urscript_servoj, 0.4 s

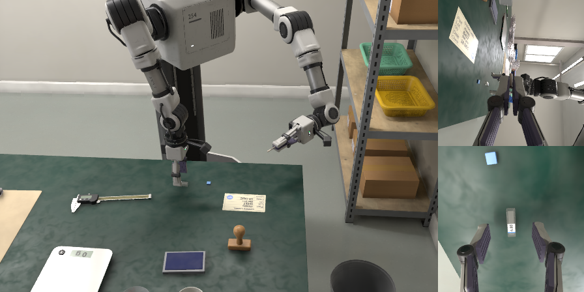R joints 126 28 113 -60 -18 -5, 470 -381 40, 0 0 -100, 64 -77 0, 56. L joints 95 -16 57 100 -78 -53, 642 -123 126, 0 -100 -9, 0 -9 100, 3. Torso joints 630. Camera 1472 -970 957, -66 49 -57, 62 78 -4
servoj([2.1972, 0.4831, 1.9718, -1.0394, -0.3218, -0.0804]) # right
rq_move(106) # right
servoj([1.6516, -0.2719, 1.0031, 1.7462, -1.3542, -0.9335]) # left
rq_move(246) # left
set_torso([0.630])

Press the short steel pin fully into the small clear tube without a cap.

servoj([2.1441, 0.4728, 1.9495, -1.0653, -0.2938, -0.0530]) # right
rq_move(171) # right
rq_move(255) # left
